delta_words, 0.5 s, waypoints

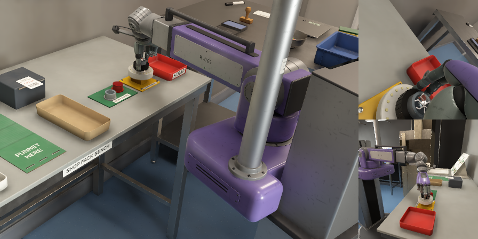R -55 701 1540, 0 100 -1, 20 1 98, 45, tips 15 16 122, 25 77 123, 5 76 123, -8 28 67, -17 30 59. Base. Camera 776, 6 51 86, 99 -12 0

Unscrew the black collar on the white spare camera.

R ccw 58 close 15t505543482i497474494m500474491r500501495l500501498 B500500500
